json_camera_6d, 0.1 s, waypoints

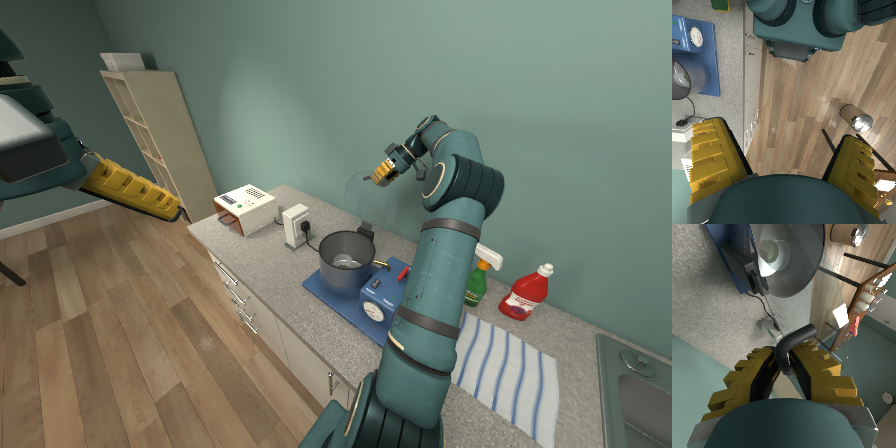R 138 -139 716, -66 61 44, -55 0 -83, 11. L -212 20 192, 0 80 60, -65 45 -61, 87. Camera 676, 0 -80 -60
{"right": {"position": [0.138, -0.139, 0.716], "rotation": [0.502, 0.796, -0.338, -0.554, -0.005, -0.832], "gripper": 0.011}, "left": {"position": [-0.212, 0.020, 0.192], "rotation": [0.760, 0.387, -0.522, -0.650, 0.453, -0.610], "gripper": 0.087}}

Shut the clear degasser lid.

{"right": {"position": [0.133, -0.137, 0.712], "rotation": [0.497, 0.795, -0.347, -0.566, -0.006, -0.824], "gripper": 0.009}, "left": {"position": [-0.212, 0.020, 0.192], "rotation": [0.760, 0.387, -0.522, -0.650, 0.453, -0.610], "gripper": 0.087}}
